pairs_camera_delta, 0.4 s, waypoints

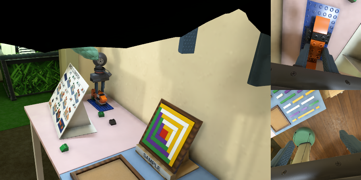R 90 -38 253, -7 92 38, 35 37 -86, 110. L -229 7 1476, -6 92 38, -81 17 -56, 31. Base. Camera 672, 6 -92 -38

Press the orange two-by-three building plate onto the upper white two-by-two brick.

R: position x=+0 y=+0 z=-1 | L: position x=+0 y=+11 z=+3 rotation rx=-0.1 ry=+0.0 rz=-0.1 grip=-9
